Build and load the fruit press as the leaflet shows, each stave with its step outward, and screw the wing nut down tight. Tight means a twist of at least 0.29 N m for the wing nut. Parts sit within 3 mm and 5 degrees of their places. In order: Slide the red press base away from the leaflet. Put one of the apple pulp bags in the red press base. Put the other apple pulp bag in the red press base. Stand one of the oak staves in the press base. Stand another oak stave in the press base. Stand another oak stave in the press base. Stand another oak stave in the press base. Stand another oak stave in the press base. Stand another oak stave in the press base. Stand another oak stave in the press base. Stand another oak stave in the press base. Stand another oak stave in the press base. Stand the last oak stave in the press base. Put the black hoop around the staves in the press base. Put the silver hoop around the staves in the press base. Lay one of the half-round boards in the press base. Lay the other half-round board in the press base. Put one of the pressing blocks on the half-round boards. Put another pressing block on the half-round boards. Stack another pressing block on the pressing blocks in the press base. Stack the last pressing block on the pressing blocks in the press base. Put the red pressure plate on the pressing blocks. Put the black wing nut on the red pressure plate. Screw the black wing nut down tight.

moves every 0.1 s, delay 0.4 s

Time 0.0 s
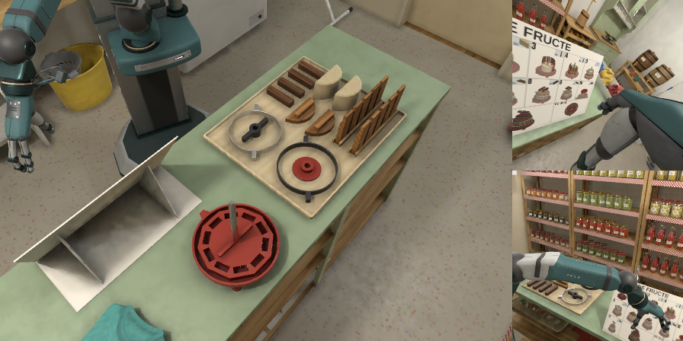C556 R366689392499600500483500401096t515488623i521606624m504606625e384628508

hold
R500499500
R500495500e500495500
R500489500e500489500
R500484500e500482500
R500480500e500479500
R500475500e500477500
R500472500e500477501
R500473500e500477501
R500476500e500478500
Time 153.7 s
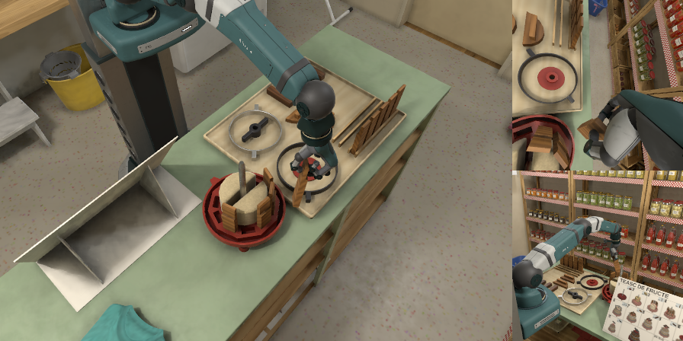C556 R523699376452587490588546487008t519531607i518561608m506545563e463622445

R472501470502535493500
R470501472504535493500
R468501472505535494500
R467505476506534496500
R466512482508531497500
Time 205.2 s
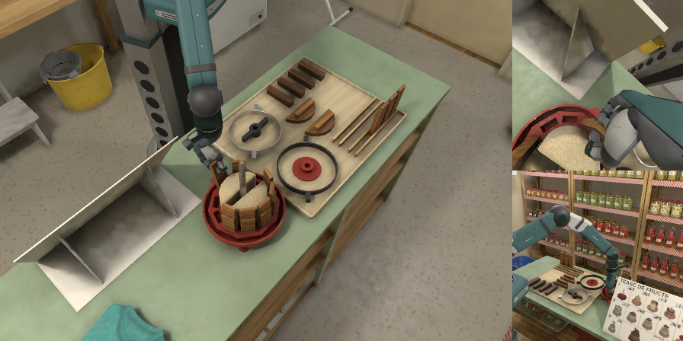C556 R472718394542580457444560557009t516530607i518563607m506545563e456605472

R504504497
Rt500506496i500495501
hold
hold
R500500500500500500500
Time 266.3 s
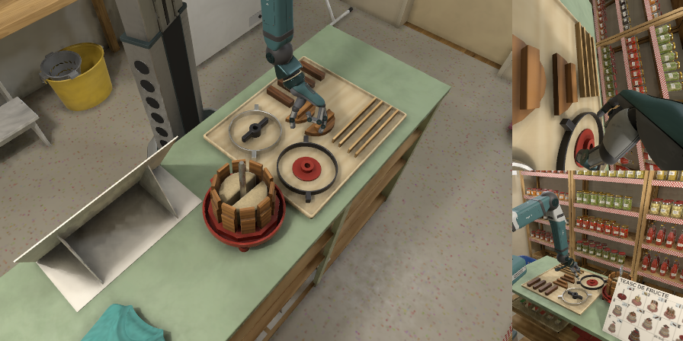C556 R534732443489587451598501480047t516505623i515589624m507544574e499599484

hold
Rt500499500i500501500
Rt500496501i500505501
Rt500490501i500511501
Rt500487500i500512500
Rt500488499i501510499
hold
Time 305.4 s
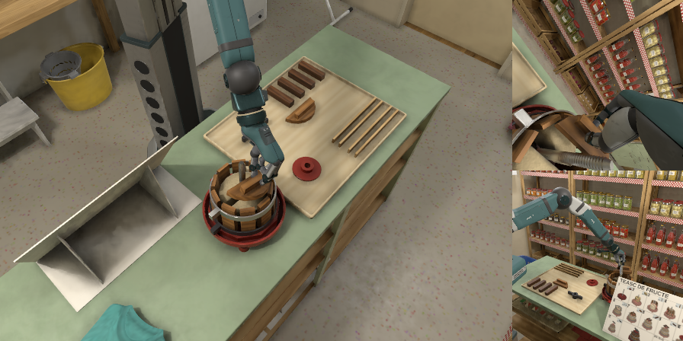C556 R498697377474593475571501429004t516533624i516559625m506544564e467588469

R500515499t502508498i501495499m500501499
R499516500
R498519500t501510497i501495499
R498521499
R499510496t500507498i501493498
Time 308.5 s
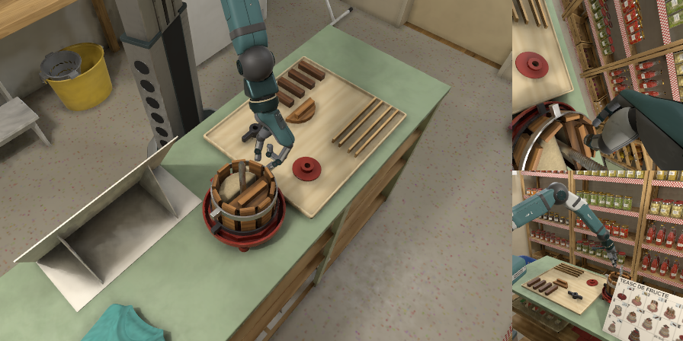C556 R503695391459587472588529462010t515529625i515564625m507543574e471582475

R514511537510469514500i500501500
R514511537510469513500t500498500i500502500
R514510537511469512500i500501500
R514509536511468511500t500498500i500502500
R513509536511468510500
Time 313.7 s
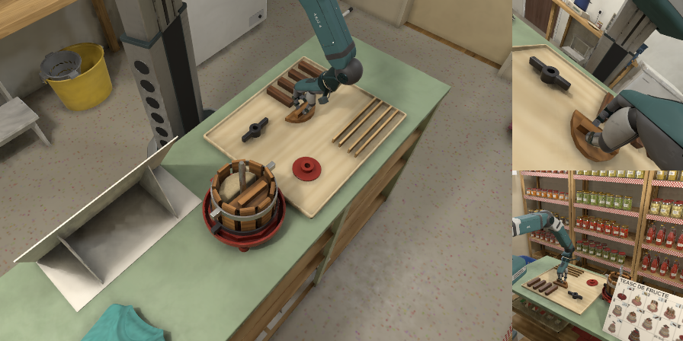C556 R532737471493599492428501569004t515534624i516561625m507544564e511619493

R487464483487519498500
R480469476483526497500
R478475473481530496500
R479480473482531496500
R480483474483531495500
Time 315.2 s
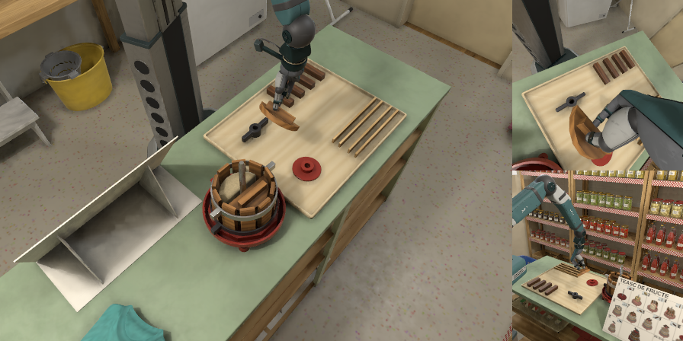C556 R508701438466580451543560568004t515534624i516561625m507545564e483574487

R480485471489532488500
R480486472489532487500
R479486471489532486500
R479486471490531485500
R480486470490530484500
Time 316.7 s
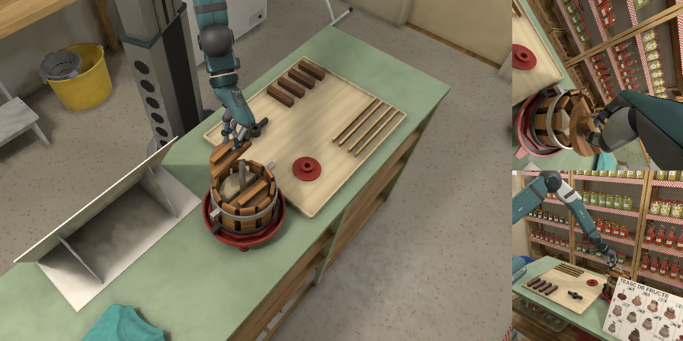C556 R481691394470591471571501430004t515534624i516561625m507545564e460570478

R501500500
hold
hold
hold
R502495496499500499500
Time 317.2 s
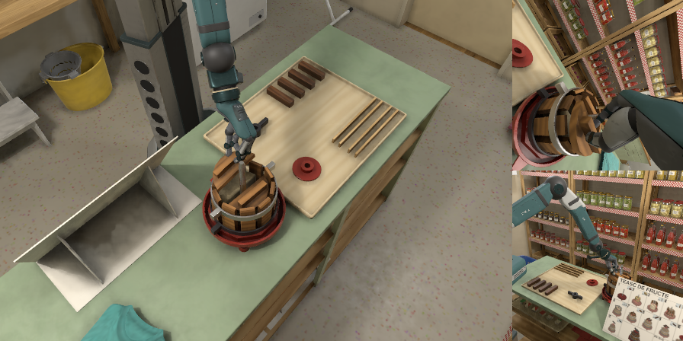C556 R482697393470591471571500429004t515534624i516561625m507545564e461575475

R503491492498500499500
R504495491498500499500
R504503493
R503511496
R502514499
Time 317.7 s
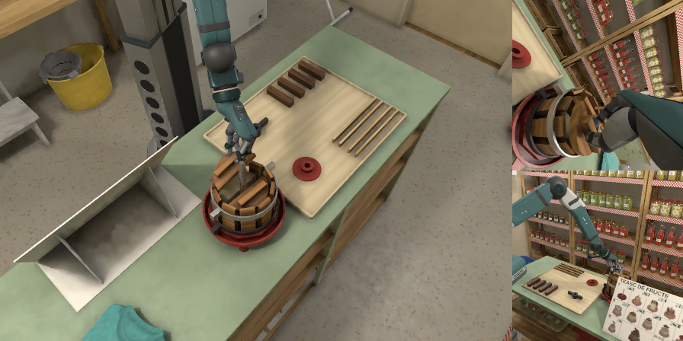C556 R483695392471591469571499429004t515534624i516561625m507545564e461575475

R501515500
R501515500
R500515500
R500514501
R501512502
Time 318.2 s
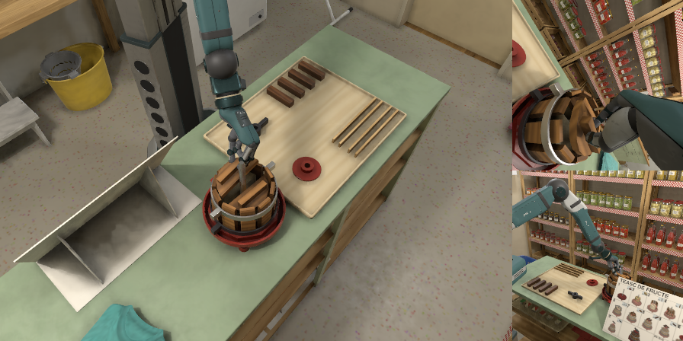C556 R484700390472591469571498429004t515534624i516561625m507545564e462579473

R502511502500500499500
R502510502
R502508502
R501505502
hold
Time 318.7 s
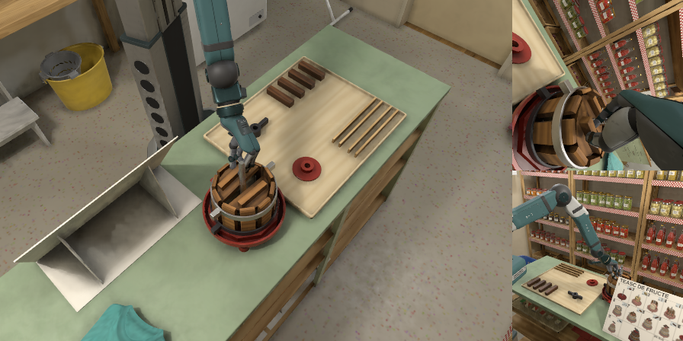C556 R485707390472591469571498429004t515534624i516561625m507545564e463584470

hold
Rt501503499i501497499
Rt500499500i500499500
Rt500498500i500502500
hold
Rt500499500
R500500500
R501496499
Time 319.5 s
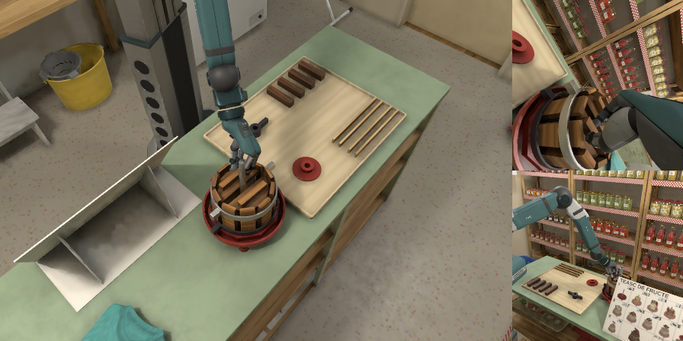C556 R485709391472591469571497429007t515532624i516562625m507545564e463586469

R503489499t500499500m500499504
R507479499500499500500i500501500m500499505
R510472500501498500500t501499500m500499505
R514471508501497501500m500500505
R518477522501495501500t500499500m500500505
R523486538501492502500m500500504
R528495551501490502500
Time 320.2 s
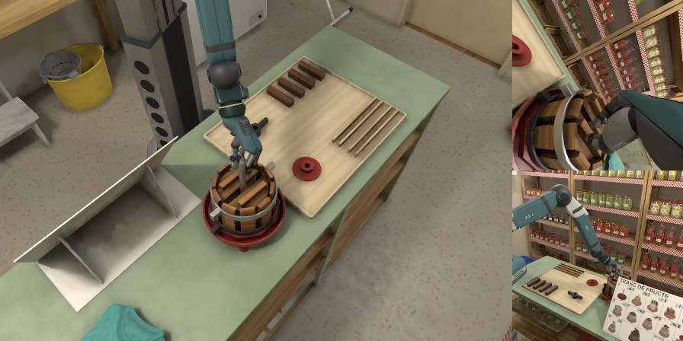C556 R487703390473591469571497430008t514531624i516563625m507543567e464581472

R530502560501488502500i499500500m500500502
R529508565501487503500
R529512567502486503500t500497500i499502500
R532514566502485503500i500502500
R533514564502485503500t500496500i500504500
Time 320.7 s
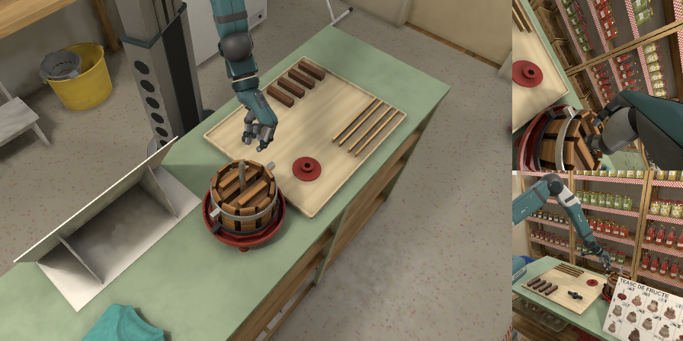C556 R498695407474591466580500440009t515530624i516564625m507543573e469570482

R530514563501484503500
R528513564501484503500t500496500i500504500
R528514564501483503500
R529515564501482503500t501496500i500504500
R530516564500481503500
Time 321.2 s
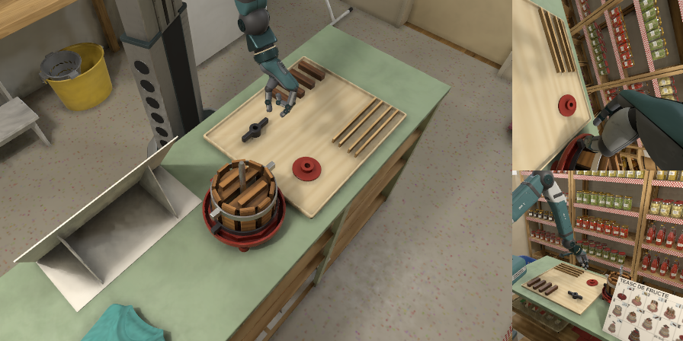C556 R513701440479590462592506462014t515526624i515567625m507543575e480567492

R531517564500480503500t500496500i500504500
R531518563500480503500i500502500
R530518564500480503500i500502500
R531517565500480502500
R530517566500479502500
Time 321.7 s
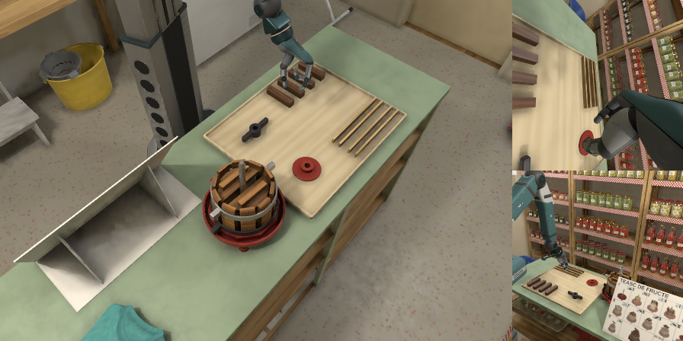C556 R527708471487589457599511493021t515522624i515572625m507543575e495570503

R529519567500479503500
R525522561500481502500
R520526550500485502500
R514529536500490501500
R509531521500494500500
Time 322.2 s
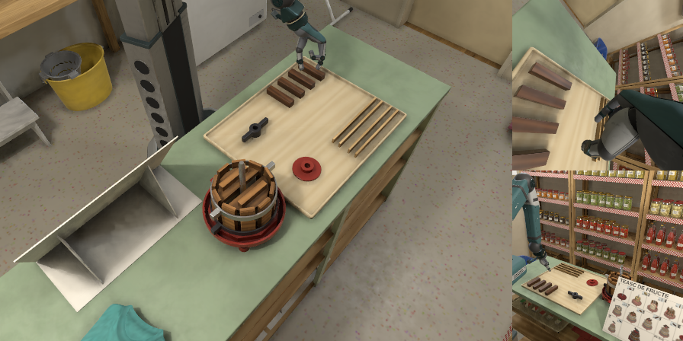C556 R541717502498588453595517528025t515519624i515575625m507543575e509577520

R504529510
R502524505
R500516502
R500507501500500500500
hold
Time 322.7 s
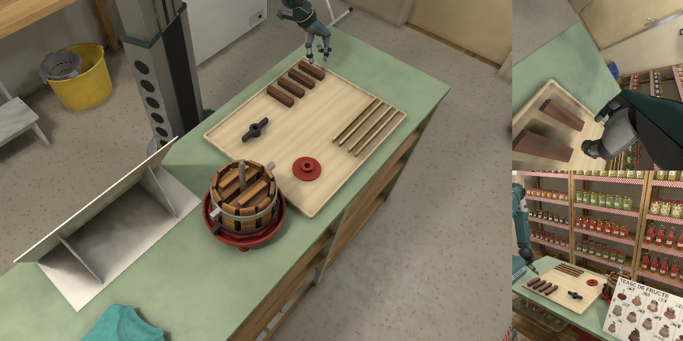C556 R549731520506588453587519546025t515519624i515575625m507543575e519591529

R500500501
hold
hold
R500508501
R501516501
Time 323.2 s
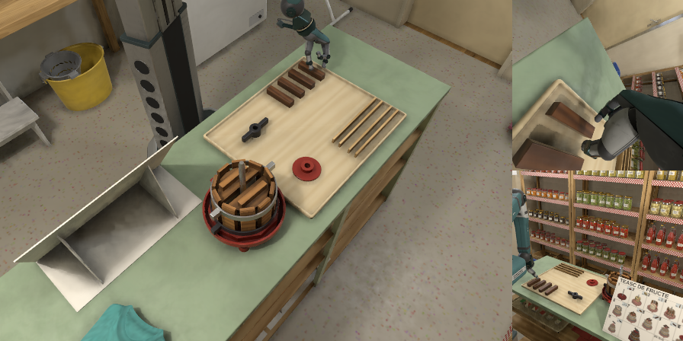C556 R549736521506588453586519547025t515519624i515575625m507543575e520595529

R500519501t500504500i500496500m500500499
R499515501t500502500i500498500m499500500
R499508501500500500500t500505500i500496500m500500499
R500503501t500499500i500501500m500501500
Rt500499500i500501500
Rt500499500i500500501m500500501
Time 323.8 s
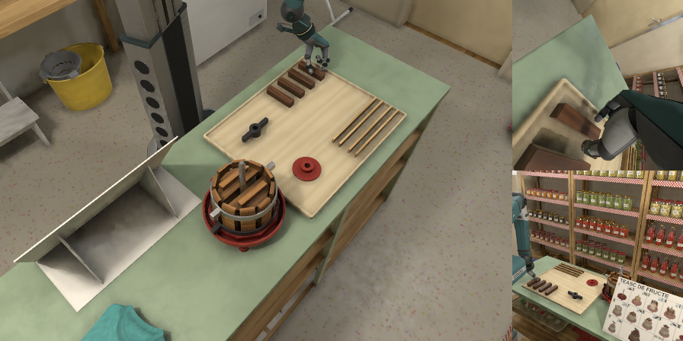C556 R549742521506588453586519547022t515521624i515573625m507543574e522601529

Rt500504500i500496500m500500499
R499500500t501509499i501491499m500500497
Rt501514498i502487497m500500497
Rt500503500i500496500m500500502
Rm500500502
Rt500504499i500494498m500500499
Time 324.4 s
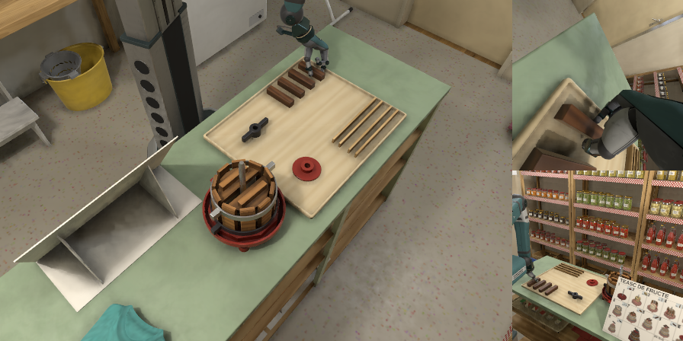C556 R549744521506588453586519547018t515524624i515569625m506544573e523602529

Rt500509498i501489497m500500497
Rt501510497m500500497
Rt501512497i502489497m500500497
Rm500500497
Rm500500497
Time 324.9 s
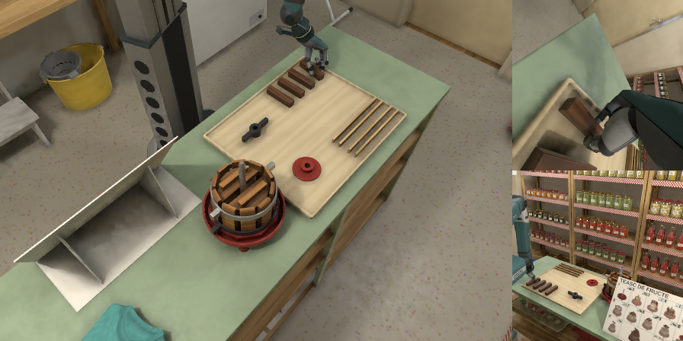C556 R549744521506588453586519547011t515528624i516564625m507544572e523602529

Ri501489497m500500497
R500499500
R501493500m500500497
R501486500
R500478501
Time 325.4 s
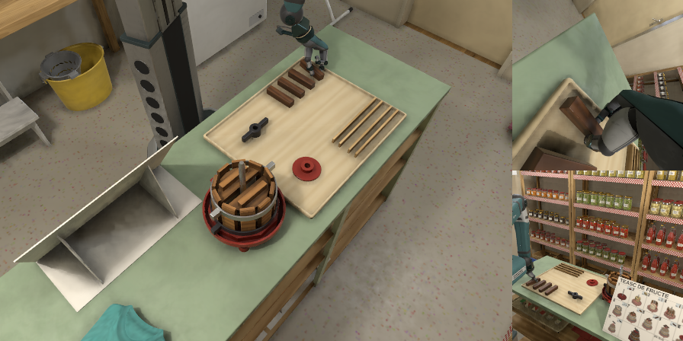C556 R549744521506588453586519547010t516529624i516564625m507544567e523602529

R500473501m500501498
R500467500
R500462497501502500500
R495460487504509501500
R489461475507517501500
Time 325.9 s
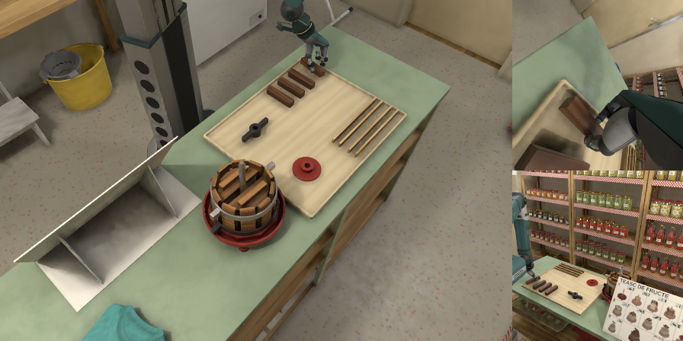C556 R549737522506588453586519547010t516529624i515564625m507544564e520594530

R484466463509525500500
R481470455511530499500
R481474451512533499500
R481476449512533499500
R480479448511533498500
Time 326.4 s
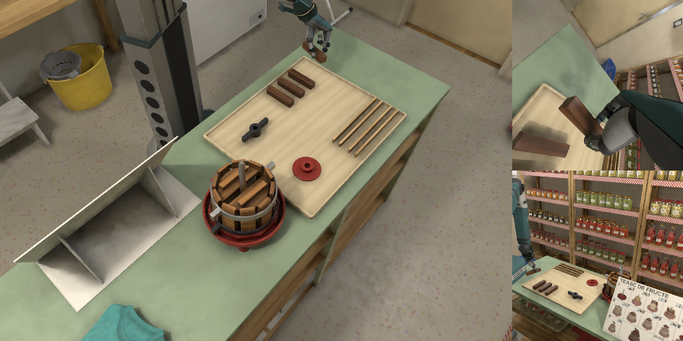C556 R546718515498591459593517533010t516529624i515564625m507545563e509575525

R478481447511534498500
R477483447511534497500
R477483447510533497500
R476482447509533496500
R476481447509533496500
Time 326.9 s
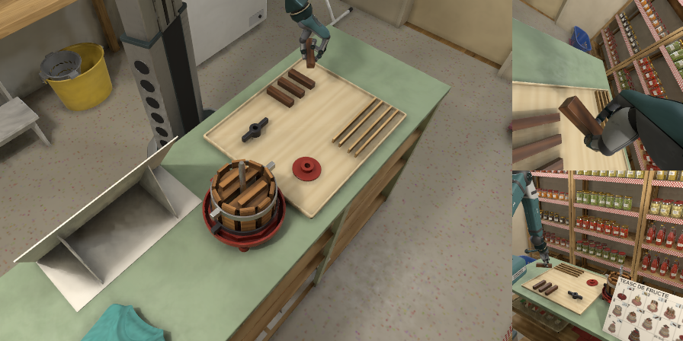C556 R536706493484598485597512479010t516529624i515564625m507545563e494564512

R476482447509534495500
R477483447509534495500
R476482447509534494500
R473480446508533494500t500510497
R471480445508533494500
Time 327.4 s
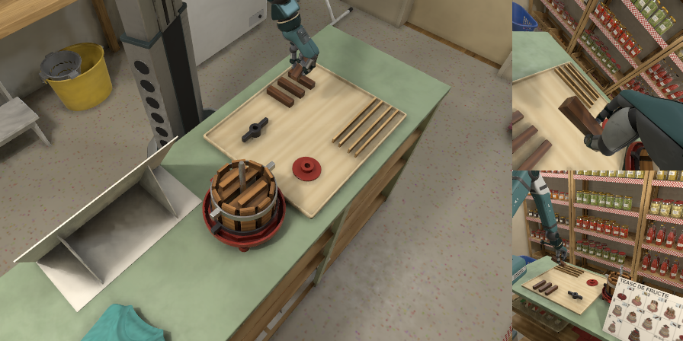C556 R525696468490599511570515431010t516529624i515564625m507545563e481559503

R469481444508533494500
R470482446508533493500
R471481448507534493500
R471481448507534493500
R471482447507533493500
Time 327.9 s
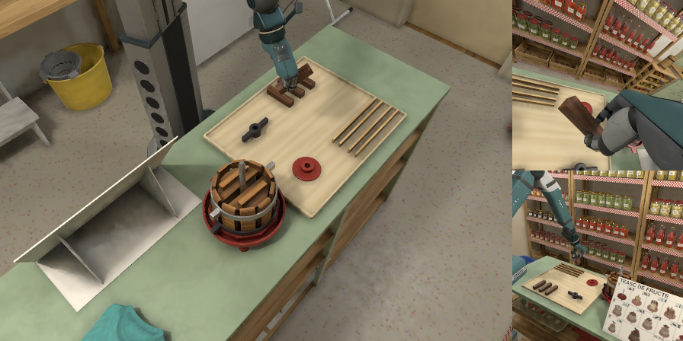C556 R514687443513596527522524405010t515529623i515564625m507545563e470558497

R470484445506533493500
R469487444505532493500
R469495447504529494500
R471504453504524495500
R478515466502516497500
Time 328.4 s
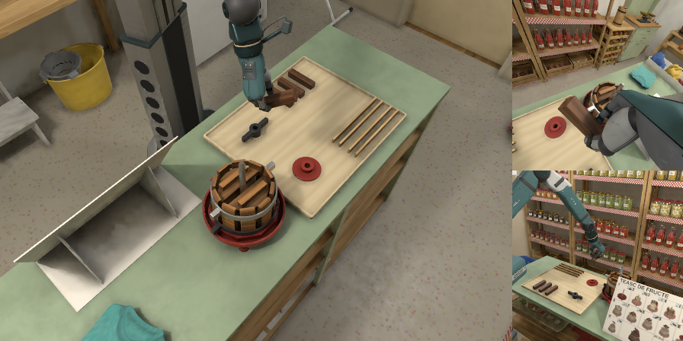C556 R501677416540588523469537412010t515529623i515564625m507545563e462560489

R485522478501509498500
R490522488500504499500
R493518494499502500500
R495511498499501500500
hold
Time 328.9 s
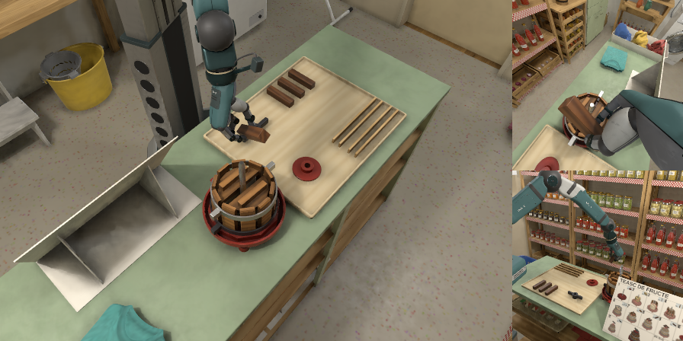C556 R489678393555583510441547435010t515529623i515564625m507545563e458571478

hold
R500500500
R500501499
R500507498501500500500
R499513497502499501500
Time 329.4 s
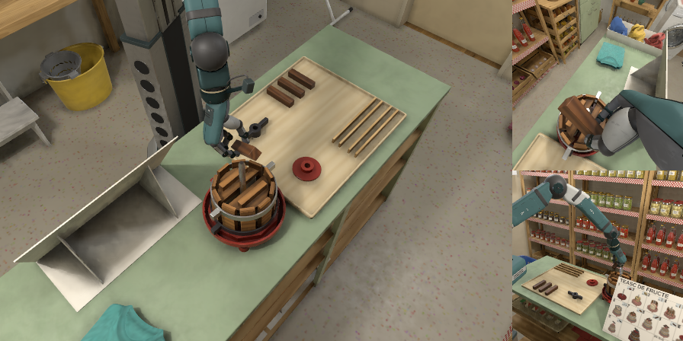C556 R487684390556583508439547437010t515529623i515564625m507545563e457574475

R498519495503499501500
R498523494504499501500
R498524494504499501500
R497523494504499501500
R496519495
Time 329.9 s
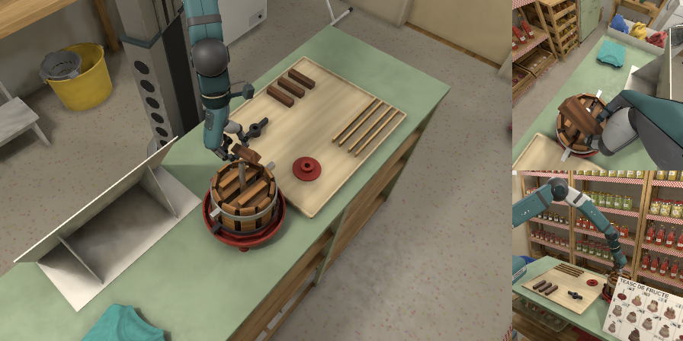C556 R486689389555583510439548437010t515529623i515564625m507545563e458578472

R498515498501500500500t503513497
R501512500
R503511501
R503510501
R502508502t504512497
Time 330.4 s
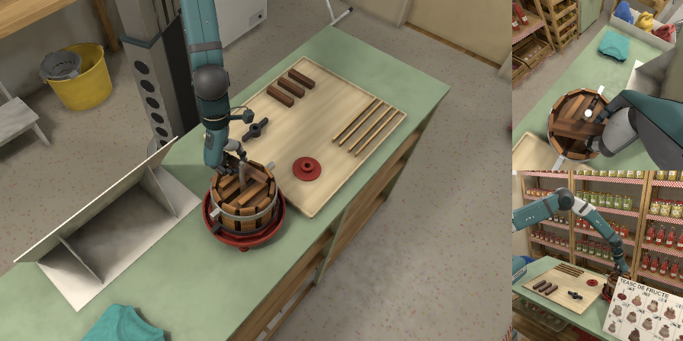C556 R485700387553583515439550439011t512528623i516562625m507545562e458587467

R501505502
hold
hold
R500500501500502499500
R500499501499504499500
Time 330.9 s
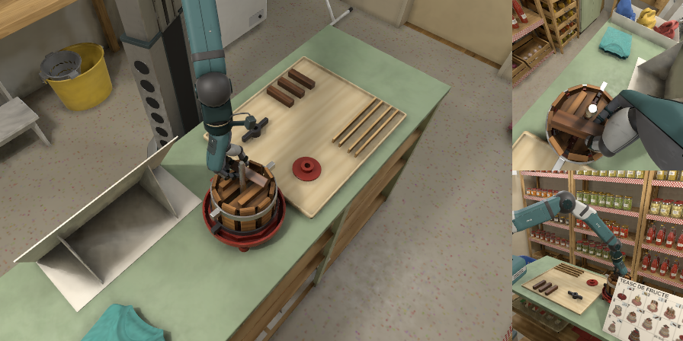C556 R486704388553583515439550439011t514528624i516562625m507545562e459590466

R499499501498509497500
R499500501497512496500
R499501501497510496500
R499503501498505498500
Rt504513497i501491497
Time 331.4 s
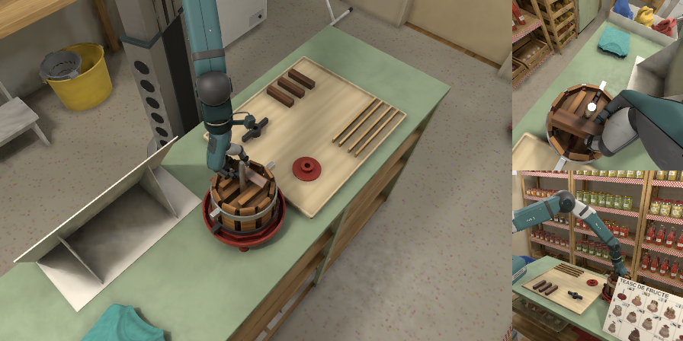C556 R486704388556582510436551442011t514528624i516562625m507545562e459589467

R499502500500501500500
hold
hold
hold
R499501500
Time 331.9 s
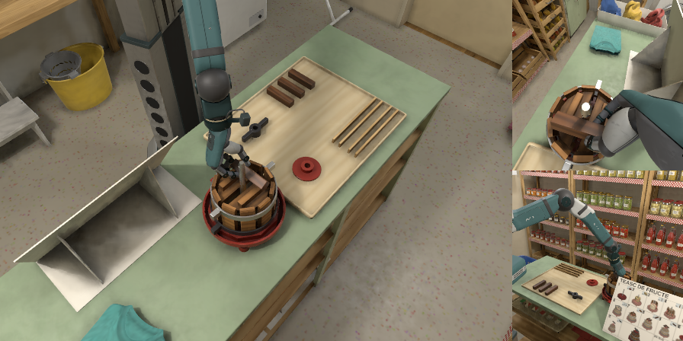C556 R487704388560580502433551447011t514528624i516561624m507545562e459587467

R499500499
R498500499502501500500
R497500498504502500500t505513497i501493498
R497501498503502500500
R498502498
hold
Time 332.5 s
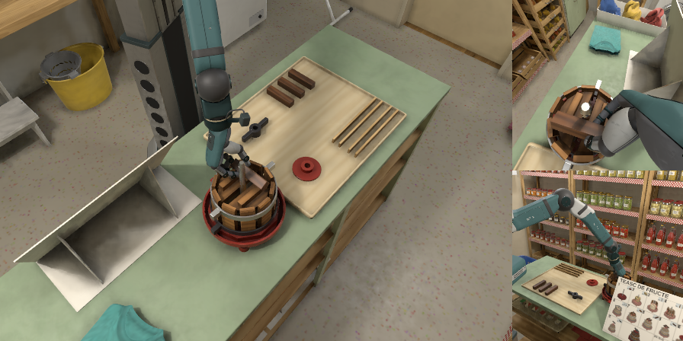C556 R487704388560580502433551447011t514527624i516561624m507545562e459587467

hold
hold
hold
hold
hold
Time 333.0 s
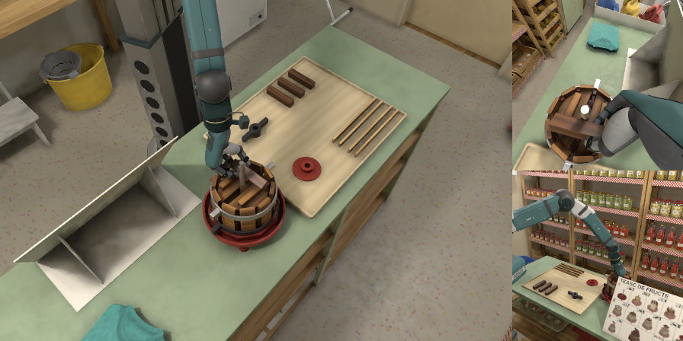C556 R486704388559580503431553450012t514526624i516561624m507545562e459588467

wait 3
R500500499
hold
Rt506514496i500494498
hold
R500500500
hold
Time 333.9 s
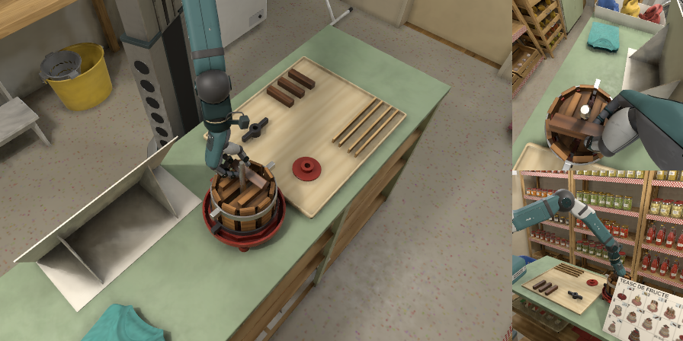C556 R486704388560580503431553450012t514527624i516561624m507545562e459588467

hold
hold
Rt505513497
Rt502506499i500497499
Rt500499500i500501500
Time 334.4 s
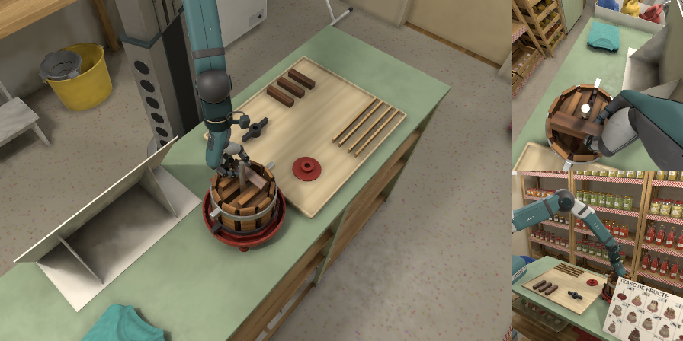C556 R487704388560580503432553450011t515527624i515562624m507545562e459588467

Rt500498500i500502500
Rt500496500i500504500
Rt501495500i500507500m500499503
Rt501495500i500507501m500499506
Rt500498500i499508501m499500507
Ri499508501m499500506
Ri499509501m500500502
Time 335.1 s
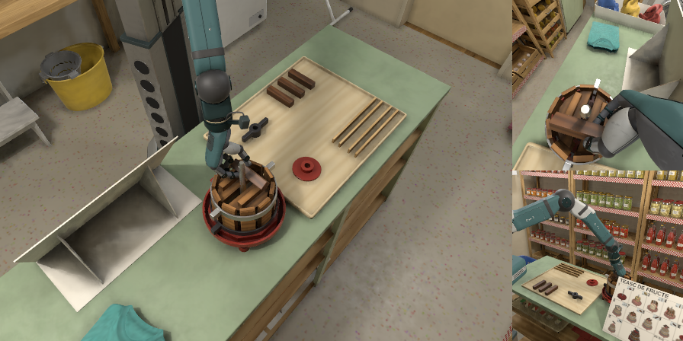C556 R486704388560580503431553450017t515523624i515565624m507545563e459588467

Rt500501500i499509501m500500502
Ri499510502m500500502
Ri499510502
Ri499511502m500500502
R499498499m500500502
R498492499i499512501m500500502
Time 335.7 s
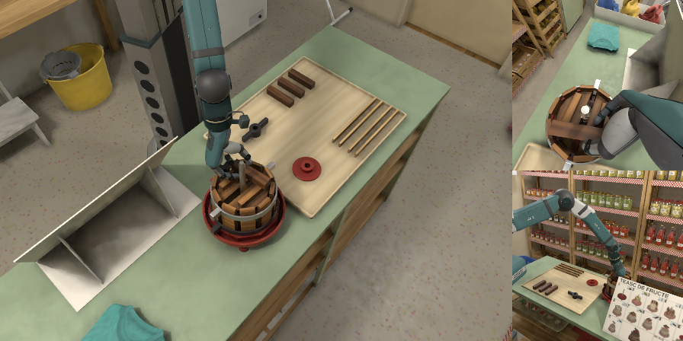C556 R486704388560580503431553450020t515521624i516569625m506544572e459588467

R498482499500499500500
R499471500500497501500i499504500
R500464504498490502500i500495499
R501465510495481505500i501493499
R503471512492474507500i501494499
R507480512492470508500i500497500
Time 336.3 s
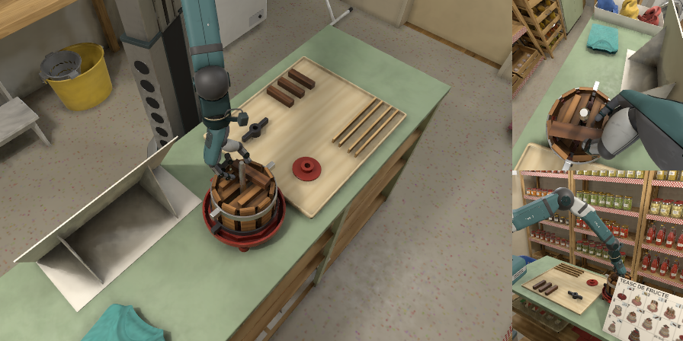C556 R486699387559580504432553449026t515521624i515580626m506543574e458583469

R510488510492469509500i500498500
R511494508491469510500
R512497505491469510500
R514500502491469511500
R515502499491469511500
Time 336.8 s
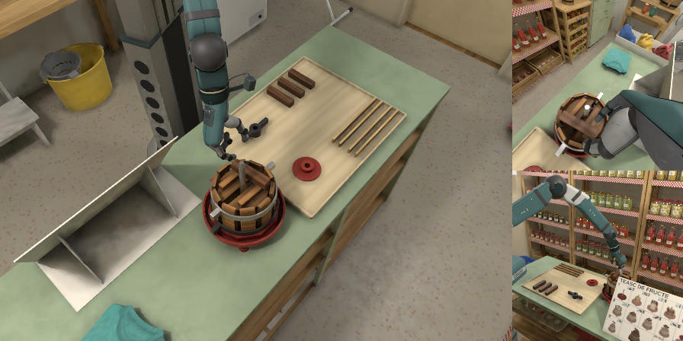C556 R486684393546587516453539421023t515521624i515573625m506543574e457572477

R515504498490470512500
R514505498490470512500
R514506498490471512500
R514509497490471513500
R515513496489471513500
